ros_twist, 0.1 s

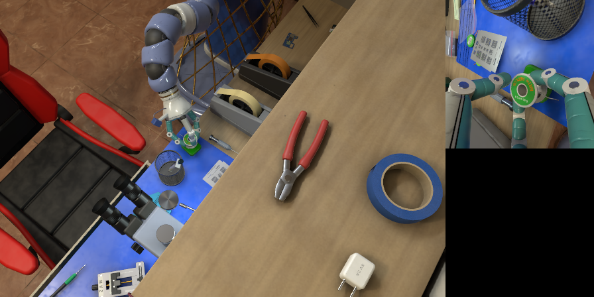R 595 316 805, 27 64 -72, -27 -66 -70, 30, tips 0 -21 145, 21 11 146, -21 11 146. Camera 971 693 1926, -33 -23 -91, -58 81 1

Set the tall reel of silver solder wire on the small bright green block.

twist: {linear: {x: 0.004, y: 0.004, z: -0.026}, angular: {x: 0.00, y: 0.00, z: 0.00}}
gripper: {position: 0.015}
thumb: {thumb_x: 0.000, thumb_y: 0.000, thumb_z: 0.000}
index: {index_x: 0.000, index_y: 0.000, index_z: 0.000}
middle: {middle_x: 0.000, middle_y: 0.000, middle_z: 0.000}
